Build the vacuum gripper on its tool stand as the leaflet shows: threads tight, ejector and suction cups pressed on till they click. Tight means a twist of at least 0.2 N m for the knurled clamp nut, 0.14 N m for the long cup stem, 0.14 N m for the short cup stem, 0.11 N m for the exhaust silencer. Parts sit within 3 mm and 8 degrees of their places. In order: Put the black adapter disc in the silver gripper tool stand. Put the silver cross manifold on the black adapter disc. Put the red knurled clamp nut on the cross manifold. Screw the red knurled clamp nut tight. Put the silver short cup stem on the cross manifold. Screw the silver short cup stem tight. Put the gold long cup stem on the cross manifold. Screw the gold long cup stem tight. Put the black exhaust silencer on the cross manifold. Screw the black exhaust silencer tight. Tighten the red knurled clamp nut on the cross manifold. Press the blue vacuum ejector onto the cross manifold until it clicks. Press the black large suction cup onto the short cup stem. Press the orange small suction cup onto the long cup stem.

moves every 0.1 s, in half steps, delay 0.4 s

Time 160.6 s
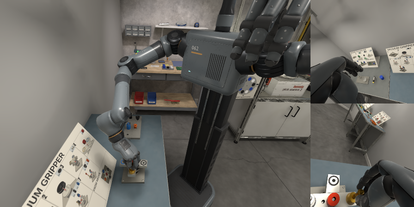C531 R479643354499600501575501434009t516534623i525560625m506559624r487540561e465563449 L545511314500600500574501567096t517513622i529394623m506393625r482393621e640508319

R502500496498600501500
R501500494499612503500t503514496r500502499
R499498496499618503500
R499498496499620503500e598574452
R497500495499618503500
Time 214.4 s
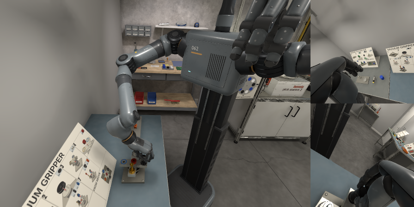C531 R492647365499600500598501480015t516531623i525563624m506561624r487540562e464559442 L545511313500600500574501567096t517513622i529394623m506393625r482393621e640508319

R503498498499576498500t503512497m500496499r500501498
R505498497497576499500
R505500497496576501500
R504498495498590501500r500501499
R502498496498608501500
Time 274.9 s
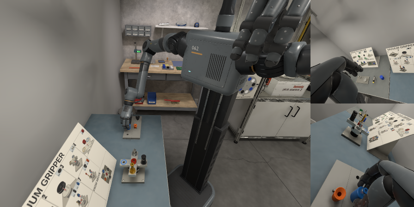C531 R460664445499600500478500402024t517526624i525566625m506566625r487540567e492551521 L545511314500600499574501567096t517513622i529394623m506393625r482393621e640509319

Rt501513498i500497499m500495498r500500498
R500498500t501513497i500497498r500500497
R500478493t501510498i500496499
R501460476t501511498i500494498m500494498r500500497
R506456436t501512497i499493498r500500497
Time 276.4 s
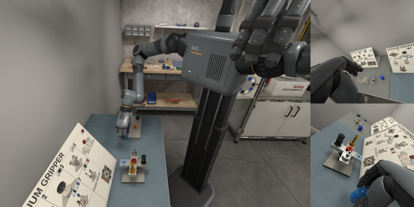C531 R464648401499600500478500402020t517526623i525563624m506562624r487541558e478556505 L545511314500600499574501567096t517513622i529394623m506393625r482393621e640509319

R508496418
R505510449
R502516474
hold
R500502500
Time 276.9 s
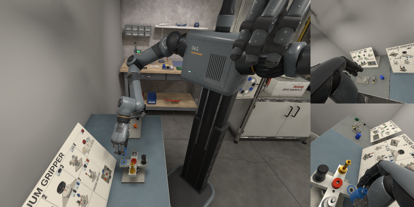C531 R467643370499600500478500403020t517526623i525563624m506562624r486542556e471568482 L545512313500600499574501567096t517513622i529394623m506393625r482393621e639509319

hold
hold
R500500500
R499502503496500501500
R502504506
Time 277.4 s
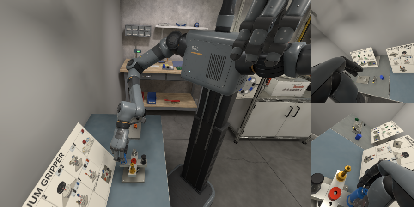C531 R467645365499600499478499403020t517526623i525563624m506562624r486542556e471573475 L545511314500600499574501567096t517513622i529394623m506393625r482393621e639509319

R502506506
R499508503498500501500
R500510500
R501510497
R500510500
R501510502
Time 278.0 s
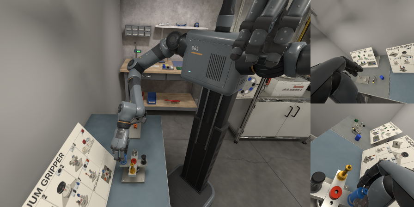C531 R467646365499600497478497403020t517526623i525563624m506562624r486542556e472573476 L545511314500600499574501567096t517513622i529394623m506393625r482393621e639509319

R501510502
R500508500
R500500500
hold
R500500500
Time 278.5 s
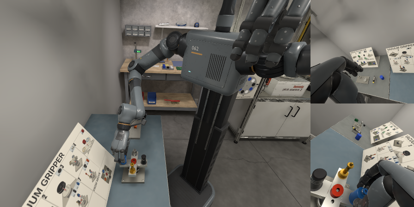C531 R467649365498600497478497403020t517526623i525563624m506562624r486542556e473575476 L545512313500600499574501567096t517513622i529394623m506393625r482393621e639509319

hold
hold
hold
R500504500t502521494i499490497m500490496
R500508500t503532488i499484494m500485493
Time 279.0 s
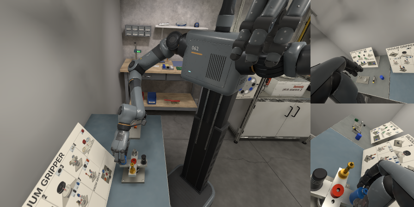C531 R467649365498600497478497403020t517526623i525562624m506562624r486542556e473575476 L545512313500600499574501567096t517513622i529394623m506393625r482393621e639509319

R500512500t504534487i499483494m500484493
R500516500t504535487i499482494m500483493r500501500
R498518501
R499524503
R499528503
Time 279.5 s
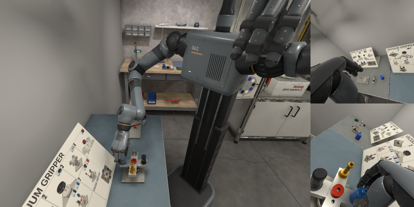C531 R467649365498600497478496403019t516526623i525562624m506562624r486542556e473575476 L545511314500600499574501567096t517513622i529394623m506393625r482393621e639509319

R499530503
hold
hold
hold
R499518503
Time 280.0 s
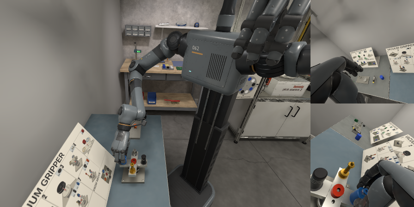C531 R467649365498600496478496403018t515526623i525561624m506561624r486543556e474576476 L546511314499600499574501567096t517513622i529394623m506393625r482393621e640509319

R499508503t504527491i499488496m500488495
R501504502t501509498i500495499m500495498
R501500502t500499500i500500499m500500499
R501498502t500499500i500501500m500501500
R501494502t500499500i500502500m500501500
R502472506t500498500i500502500m500502500
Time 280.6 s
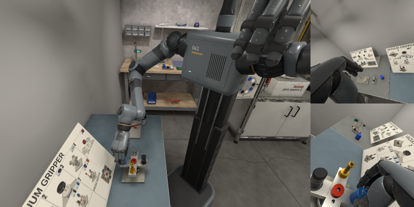C531 R467649365498600496478496403019t516526623i525562625m506562624r486543556e474576476 L545511314500600499574501567096t517513622i529394623m506393625r482393621e640509319

R502448518500498500500t500495500i501507500m500506500r500499502
R503448558500496500500t501491500i501513499m500512499r500499505
R504462600500492500500t501494500i501511500m500511500r500499505
R506488625502492499500t501497500i501506500m500506500r500499505
R507510634502490499500r500499505
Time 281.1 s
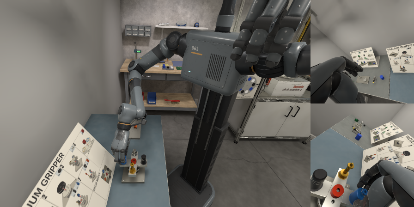C531 R467647366498600497478497403025t515524623i525565625m506565625r486543556e473574477 L545512313500600500574501567096t517513622i529394623m506393625r482393621e639509319

R507522634502490499500t500499500i500501500m500502500r500499504
R508524631502490499500r500499503
R508526631502490499500i500501500
R507526634502490499500i500501500
R507526634502492499500
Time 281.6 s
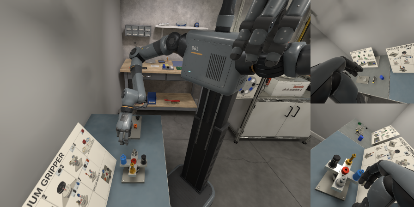C531 R469640391498600497484497401043t516517623i526577625m506576625r487541563e474558499 L545511314500600499574501567096t517513622i529394623m506393625r482393621e639509319

R508526636502492499500
R508526636502490499500
R508526636502490499500
R508528631503490501500
R506532625503492501500
